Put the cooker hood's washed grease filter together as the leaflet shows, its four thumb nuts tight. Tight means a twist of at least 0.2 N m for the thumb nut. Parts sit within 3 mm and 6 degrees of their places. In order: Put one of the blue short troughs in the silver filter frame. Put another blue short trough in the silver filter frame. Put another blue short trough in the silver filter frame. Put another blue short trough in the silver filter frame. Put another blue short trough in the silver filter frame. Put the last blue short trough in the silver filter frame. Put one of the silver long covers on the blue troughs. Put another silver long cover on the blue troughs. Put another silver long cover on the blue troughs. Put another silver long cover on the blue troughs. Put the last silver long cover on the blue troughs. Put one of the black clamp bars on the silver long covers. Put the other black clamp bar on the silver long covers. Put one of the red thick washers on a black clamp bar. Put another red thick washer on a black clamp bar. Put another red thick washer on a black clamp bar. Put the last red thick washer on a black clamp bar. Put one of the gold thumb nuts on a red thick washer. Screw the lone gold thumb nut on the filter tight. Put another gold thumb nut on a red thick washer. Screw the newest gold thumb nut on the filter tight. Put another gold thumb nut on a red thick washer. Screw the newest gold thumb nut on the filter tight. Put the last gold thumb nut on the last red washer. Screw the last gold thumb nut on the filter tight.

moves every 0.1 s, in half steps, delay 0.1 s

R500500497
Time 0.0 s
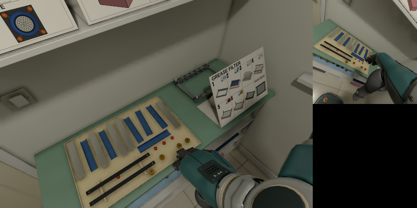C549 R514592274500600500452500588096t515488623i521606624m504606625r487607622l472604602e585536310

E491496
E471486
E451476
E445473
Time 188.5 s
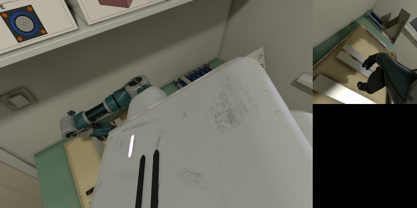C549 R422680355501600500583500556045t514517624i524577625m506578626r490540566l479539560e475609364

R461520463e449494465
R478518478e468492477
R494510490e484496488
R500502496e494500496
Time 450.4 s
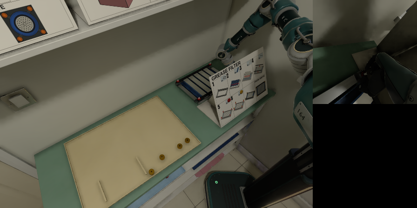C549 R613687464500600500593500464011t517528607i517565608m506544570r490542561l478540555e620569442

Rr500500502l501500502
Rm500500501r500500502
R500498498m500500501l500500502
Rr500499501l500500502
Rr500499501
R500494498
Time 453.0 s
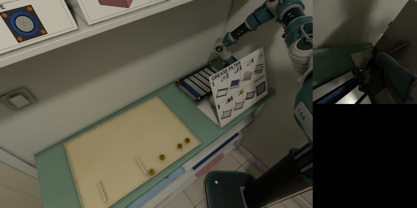C549 R606677465500600500594500466011t517528607i517566608m506544574r490540566l478539560e625566442

R410492492500486500500
R410492484500486500500
R415494474500484500500
R419494465502482500500
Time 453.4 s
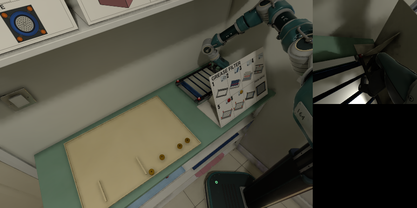C549 R587675463500600499597500476011t517528607i517566608m506544574r490540566l478539560e617571443

R419496459502482502500
R419498457500482502500
R421500455500482500500
R421500453500482500500
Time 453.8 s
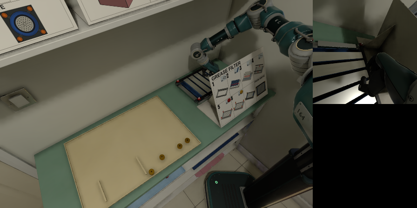C549 R570675455500600500599500489011t517528607i517566608m506544574r490540566l478539560e608577443

R421498453500480500500e440522493
R421496455500480500500
R421494457500482500500
R425498457500482500500
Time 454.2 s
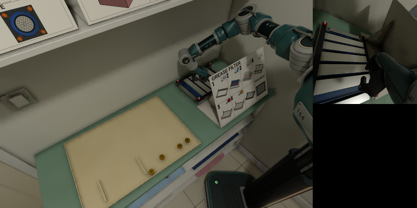C549 R552674446500600500600500503011t517528607i517566608m506544574r490540566l478539560e596582442

R423500455500480502500
R425500453500480502500
R431498447502474500500
R437498445502468500500
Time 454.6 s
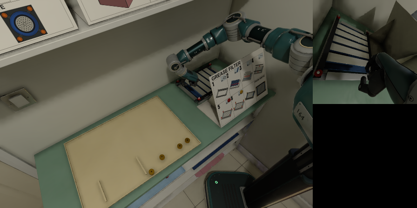C549 R536674437500600499598500518011t517528607i517566608m506544574r490540566l478539560e583587438

R439498441500466502500
R439498439500466502500
R441498437500466500500
R441498439500466500500
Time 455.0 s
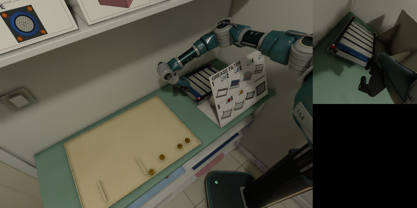C549 R522674425500600500591500542011t517528607i517566608m506544574r490540566l478539560e571590432

R447498441500466500500
R457498443500466500500
R475498444500466502500
R491498444500466502500
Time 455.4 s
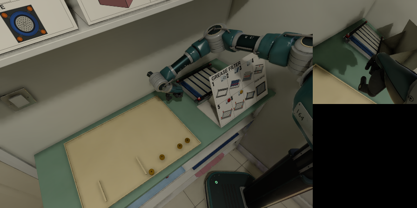C549 R511674413501600500577500564011t517528607i517566608m506544574r490540566l478539560e560592425

R505498446500466500500
R511500448500466500500
R515500450500466500500
R517500450500466500500
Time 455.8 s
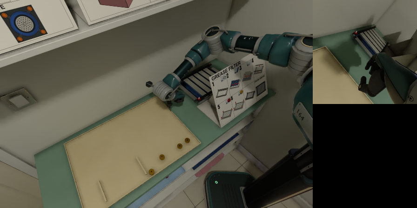C549 R512674402500600500559500581011t517528607i517566608m506544574r490540566l478539560e558592423

R517500450500466500500
R517502448500466502500
R519502448500466500500
R519502448500466500500
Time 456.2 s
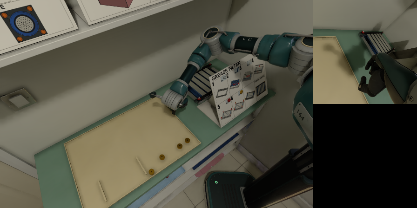C549 R515675391500600500536500593011t517528607i517566608m506544574r490540566l478539560e556593421

R517502448500466500500
R517502448500466500500
R517500448500466500500
R519500448500466500500
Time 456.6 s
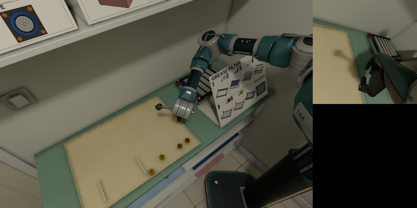C549 R518675380500600500512500599011t517528607i517566608m506544574r490540566l478539560e554594419

R519500448500466500500e484498482
R519500450500466500500
R517498448500466500500
R517500448500466500500
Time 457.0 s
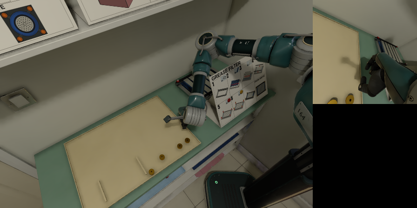C549 R522675370500600500486500599011t517528607i517566608m506544574r490540566l478539560e550594415

R517500448500466500500
R517500452500468500500
R513500464500476500500
R510500476500484500500
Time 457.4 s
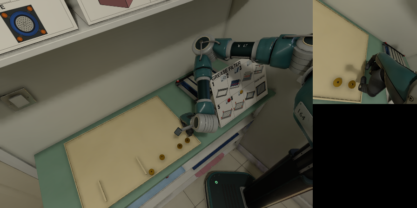C549 R525675359500600500463500593011t517528607i517566608m506544574r490540566l478539560e546595410

hold
R502498494
hold
hold
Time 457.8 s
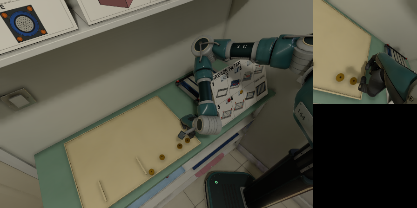C549 R525675357500600500459500591011t517528607i517566608m506544574r490540566l478539560e545596408

hold
Rt500497504i499504506
Rt501487514i498516515
Rt501475517i497530516
Rt500467512i499533508
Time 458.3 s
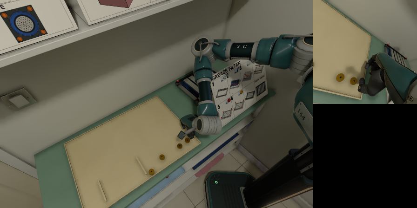C549 R525675357500600500459500591024t518521616i515577620m506544574r490540566l478539560e545596408

Rt499473504
Rt497485499i501510498
Rt498494498
Ri500501500
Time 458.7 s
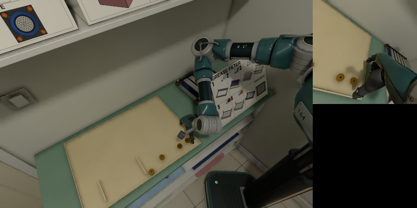C549 R525675357500600500459500591069t516490624i515605624m506544574r490540566l478539560e545596408

hold
Rt499499500
R502502498t499510502i500489502
R502506498t499516502i500488502
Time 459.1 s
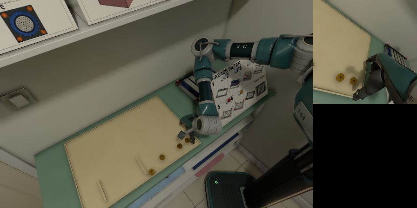C549 R525675357500600500459500591071t515488623i515605624m506544574r490540566l478539560e545596408

R504510496500498500500t500515501i500489501
R506516492t500510500i500490500
R506520490t500509500i500489500
R506520492t500512500i500489500
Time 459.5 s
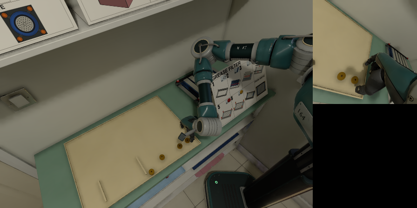C549 R526678356501600500458500591046t515505625i515589626m506544574r490540566l478539560e545597407

R506520492t500511500i500489500
R506522492t500509500i500494500
R504518492t500501499i500496499l500500499
R504512494t500498500i500498500l501500500
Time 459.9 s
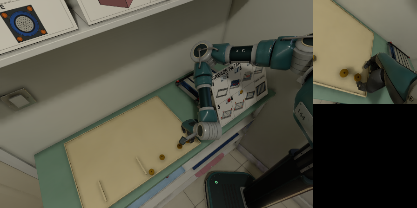C549 R526683355500600500458500591028t515518625i515577626m506544574r490540566l478539560e545600405

R504506496t500501500i500497500
Rt500504500i500496500
R502500498t500502500i500498500
Rt500503500i500497500
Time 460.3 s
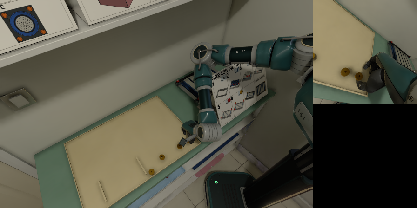C549 R527684355500600500458500591025t515519625i515574625m506544574r490540566l479539560e545601404

Rt500501500i500501500
R502502498500504502500
R502508496500510502500i500501500
R502514496500514500500
R500518496500514500500t500499500
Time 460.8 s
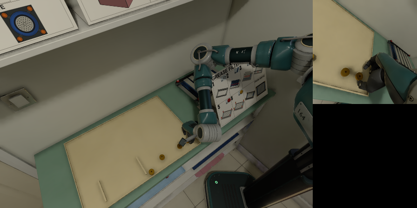C549 R527685355500600500461500592024t515520625i515574625m506544574r490540566l479539560e545602404

R502520498500510500500
R502516500
R502510500
R502508498
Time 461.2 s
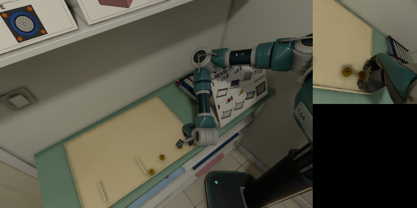C549 R527689354500600500468500595024t515519625i515574625m506544574r490540566l479539560e545605402

hold
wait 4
R502500500
hold
hold
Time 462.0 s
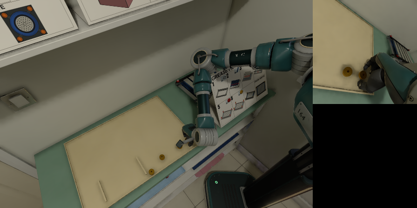C549 R527690355500600500468500595024t515519625i515574625m506544574r490540566l479539560e545606402

hold
Rt500506500i500495500
hold
Ri500495500
Rt500505500i500495500
Rt500504500i500495500
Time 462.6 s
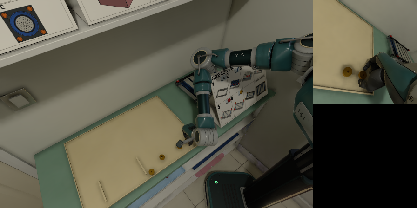C549 R527690355500600500468500595017t515525625i515569625m506544574r490540566l479539560e545606402

Rt500505500i500495500
Rt500505500i500495500
Rt500503499i500497499
Rt501507498i501493498m500500498r500501498l500500498
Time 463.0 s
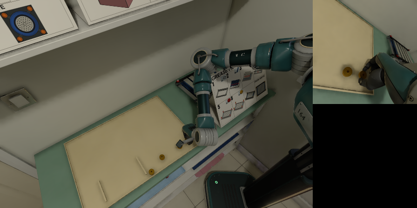C549 R527690355500600500468500595011t515528625i515565626m506544574r490540566l479539560e545606402

Rt501511496i502489496m500500497r500500497
Rm500500497l500500497
Rt500512497i501488497m500500497r500500497
Rt501512497i501489497m500500497r500500497l501500498
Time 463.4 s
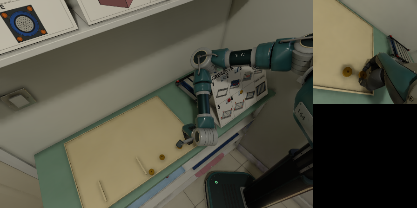C549 R527690355500600500468500595010t515529624i516564625m507544571r490540563l479539557e545606402

Rm500500497r500500497l501501498
Rm500500497r500500497l501501498
Rm500500497l500500498
Rm500500497r500501497l500500498
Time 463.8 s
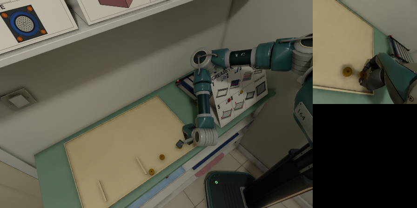C549 R527690355500600500468500595010t515529624i515564625m507544567r490540560l479540554e545606402

R502498498
R502496498m500500497r500501498l500501498
R502492498
R502490498
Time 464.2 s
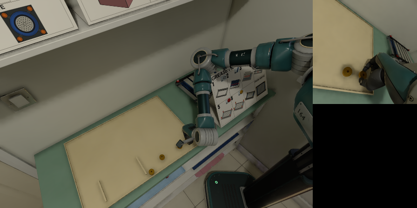C549 R527690355500600500468500595010t515529624i515564625m507544564r490541557l479541552e545605402

R502486498m500501499r500501499l500501499
R502482498
R502480498
R502480498r499501499
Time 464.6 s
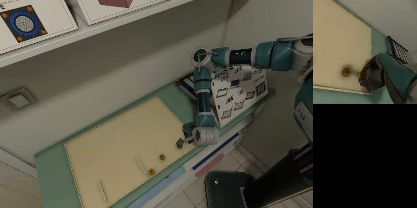C549 R527687355500600500468500595010t515529624i515564625m507545562r490542556l478542551e545604403

R502484498
hold
hold
hold
R500482502
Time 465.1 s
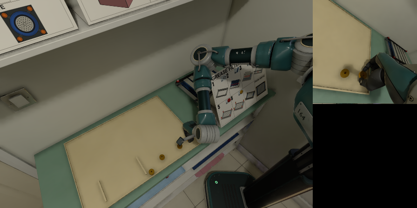C549 R527685355500600500468500595010t515529624i515564625m507545562r490542556l478542551e545603403

R498466508e492468510
R494458518500506500500e490452516
R493460530500514500500e500458524
R489472540500524500500e513472530
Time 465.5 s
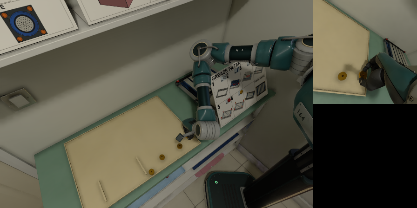C549 R526679357500600500469500595010t515529624i515564625m507545562r490542556l478542551e543597405

R485484544500530500500e519486528
R483492546502532500500
R483496546502534498500
R483496548500534500500
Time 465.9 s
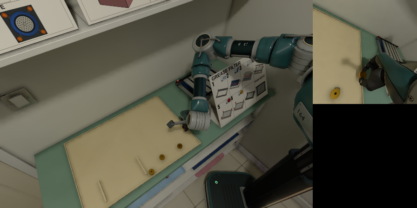C549 R523675366500600500489500599010t515529624i515564625m507545562r490542556l478542551e547593411

R483494548500534500500
R483494548500534500500
R481494546500534500500
R481496546502532500500
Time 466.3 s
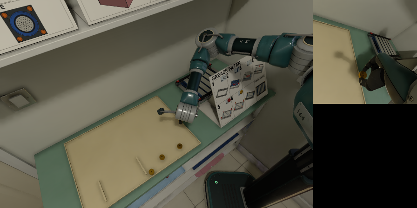C549 R519674377500600500514500599010t515529624i515564625m507545562r490542556l478542551e550592416

R483496544502532500500
R483494546500534500500
R483494548500534502500
R483494548500534502500
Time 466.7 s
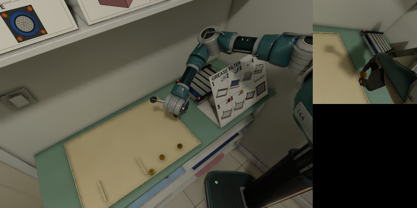C549 R514674387501600500538500592010t515529624i515564625m507545562r490542556l478542551e553591419

R483496548500532500500
R485496548500532500500
R491496548500534500500
R507494546502534500500
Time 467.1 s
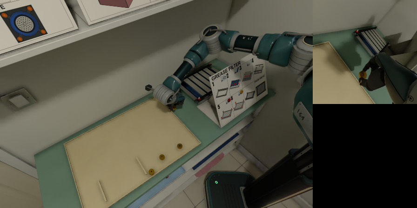C549 R510673398500600499559500580010t515529624i515564625m507545562r490542556l478542551e555591421

R527494546502532500500
R549496541500530500500
R567496541500532500500
R579498539500532500500
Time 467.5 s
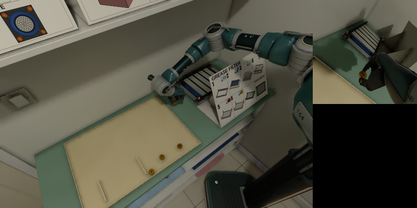C549 R515672408500600500577500564010t515529624i515564625m507545562r490542556l478542551e561590425

R583500538500530500500
R583500536500528500500
R583500532500526500500
R586500524500520500500
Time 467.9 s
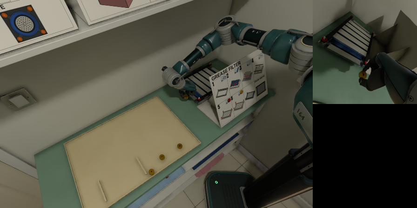C549 R532672417500600500589500545010t515529624i515564625m507545562r490542556l478542551e575588434

R584500518500512500500
R564502513500508500500
R540502507
R518500502500502498500
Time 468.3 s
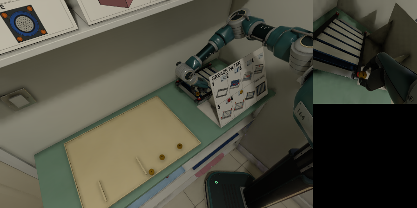C549 R548673422499600500594501535010t515529624i515564625m507545562r490542556l478542551e588584440

R506498498
hold
hold
R504504496
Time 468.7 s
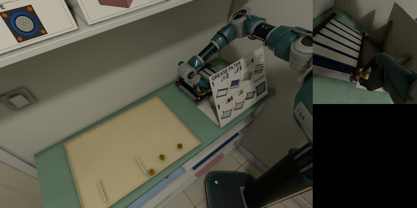C549 R551673422500600500594500534010t515529624i515564625m507545562r490542556l478542551e590584440

R506512494
R506516494
R506516496
R504514496
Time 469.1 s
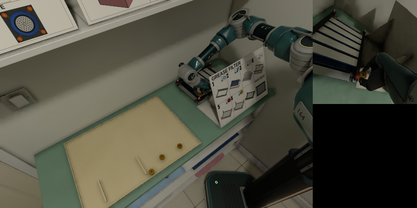C549 R551675421500600500594500534010t515529624i515564625m507545562r490542556l478542551e589585440

R502512496
R502506498
R502502498
R502500498
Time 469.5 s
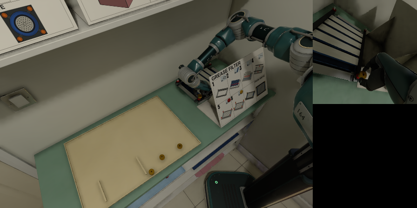C549 R551678421500600500594500534010t515529624i515564625m507545562r490542556l478542551e588586439

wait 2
R502498500
hold
R500500502
Re496494500
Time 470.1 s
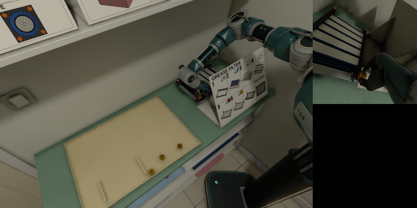C549 R551678421500600500594500534010t515529624i515564625m507545562r490542556l478542551e588586439

R502502498
hold
R502502498
R502502498
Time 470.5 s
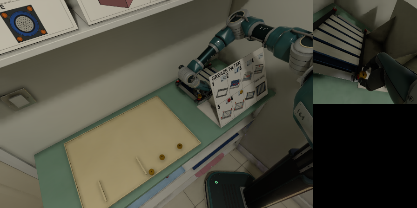C549 R551679422500600500594500534010t515529624i515564625m507545562r490542556l478542551e587585439

R502502498
R502502498t503511497r500501500
R502502498
R502502498
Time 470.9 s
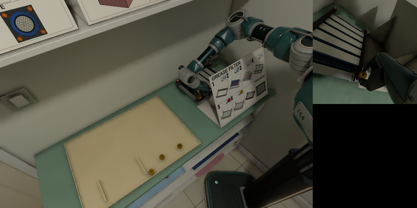C549 R551679422500600500594500534010t515529624i515564625m507545562r490543556l478542551e587586439

hold
hold
hold
R502500498t500511497
hold
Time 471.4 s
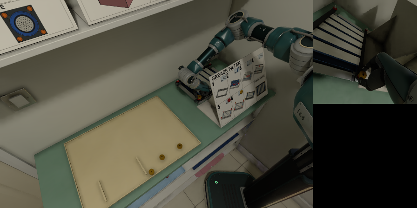C549 R551680422500600500594500534010t516529624i515564625m507545562r490543556l478542551e587586439

R502502496
hold
R502502498
R502502498
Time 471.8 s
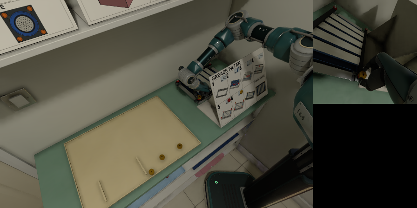C549 R551680421500600500594500534010t516529624i515564625m507545562r490543556l478542551e586586439

R502496498
R502496498
hold
hold
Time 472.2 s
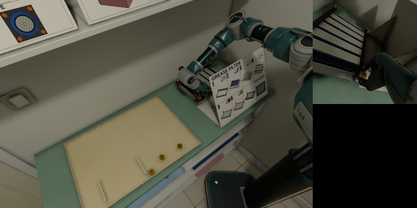C549 R551681421500600500594500534010t515529624i515564625m507545562r490543556l478542551e586586439

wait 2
Rt501506499i501494499m500500501r500500501l500500501
Rt500497500i500503500m500500502r500499502
Rt499495500i501505500m500500503l500499502
Rt494497500i505503500r500499502l501499502
Rt488501500i511499500m500500502r500500502
Rt485506500i514494500m500499502r500500502l501500502
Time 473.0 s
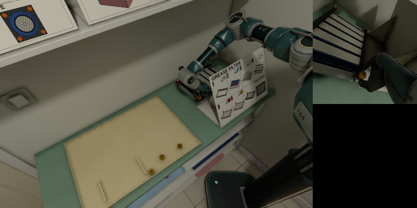C549 R551680421500600500594500534017t512525624i519568625m507545565r490542558l478541553e587586439

Rt489508500i511493500
Rt497508499i504492499m500500502r500500501
Rt504510499i497491498r500500501
Rt508510499i494490497l500500501
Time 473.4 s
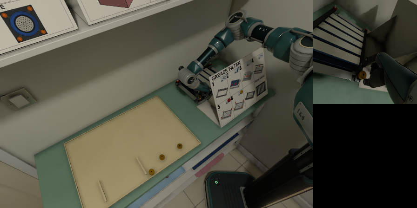C549 R551680421500600500594500534004t500533624i531560625m507544568r490542560l479541555e587586439

Rt509507500i495493498
Rr500500501
Rt509506499i495494498m500500501
Rt510506499i494495498
